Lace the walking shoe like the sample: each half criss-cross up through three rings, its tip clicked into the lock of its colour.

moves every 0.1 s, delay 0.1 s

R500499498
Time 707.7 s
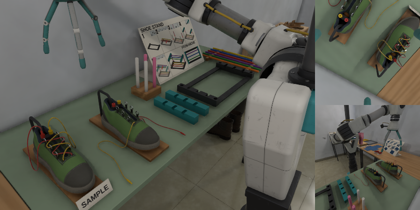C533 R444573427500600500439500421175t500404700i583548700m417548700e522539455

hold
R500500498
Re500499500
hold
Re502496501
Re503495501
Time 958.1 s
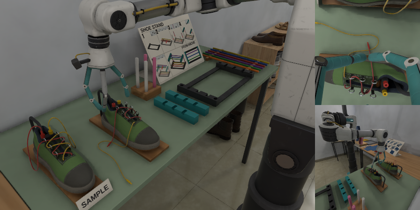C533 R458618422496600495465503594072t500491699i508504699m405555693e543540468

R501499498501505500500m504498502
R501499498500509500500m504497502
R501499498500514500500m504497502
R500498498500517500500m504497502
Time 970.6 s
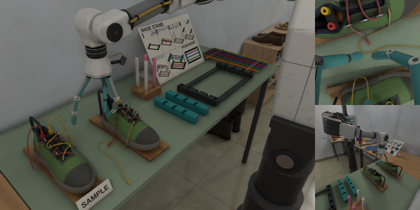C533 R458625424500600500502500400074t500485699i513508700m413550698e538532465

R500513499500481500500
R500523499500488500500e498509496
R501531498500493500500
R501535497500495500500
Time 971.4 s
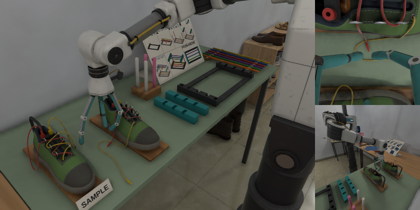C533 R458641424500600500534500406074t500485699i513508700m413550698e536540462

R499516499500498500500
hold
hold
hold
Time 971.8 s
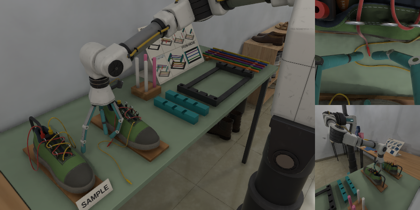C533 R458648424500600500536500407074t500485699i513508700m413550698e536544460

hold
R500500498
R500502498500502501500
R500503498500503501500
R501504498500503500500
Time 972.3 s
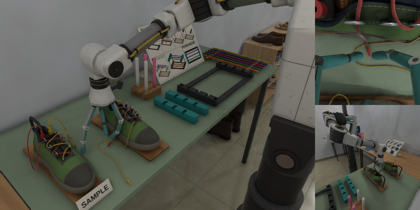C533 R458649424500600500536500407074t500485699i513508700m413550698e536544460

R501505498500503500500
R501506498500503500500
R500506499500504500500
R500506499500504500500
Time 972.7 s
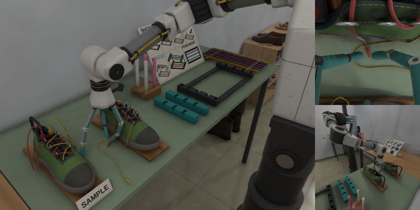C533 R458651423499600500533500406074t500485699i513508700m413550698e536546460

R501506499
R501507499501502500500
R501507499
R501506500
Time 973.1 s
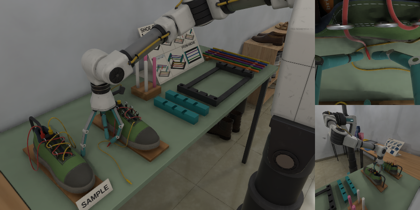C533 R458654424500600500529500404074t500485699i513508700m413550698e536547459

R501505499
R501504499
R501503499
R500502499
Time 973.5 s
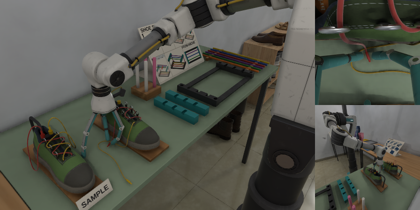C533 R458656424500600500529500404074t500485699i513508700m413550698e536549458

R500501499
R501501498
hold
R500500498
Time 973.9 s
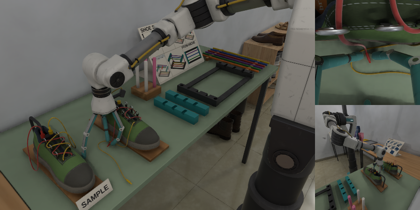C533 R458657424500600500529500404074t500485699i513508700m413550698e536549458

R500500499
hold
R500500499
R500500499
hold
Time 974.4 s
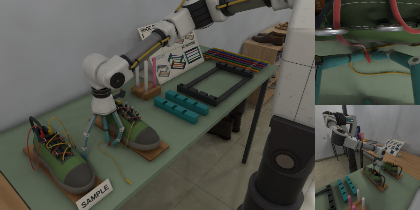C533 R458657424500600500529501404074t500485699i513508700m413550698e536549458

R500500499
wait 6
R500500499
Re499498500
R500500498
R500499499i501500500
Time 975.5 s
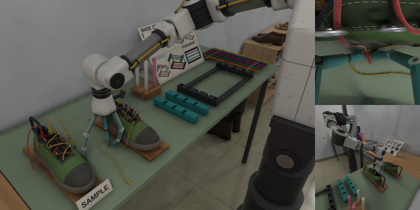C533 R458657424500600500529500404074t500485699i513508699m413550698e536549458

hold
hold
Ri501501501
hold
hold
R500499498i500501500
R500498498
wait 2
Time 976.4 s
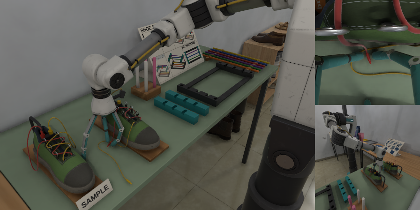C533 R458657424500600500529500404075t500485699i513508700m413550698e536549458

Ri500499500
Rt500506500i493496499
hold
Rt500506500i493496499
Rt500506499i495496499
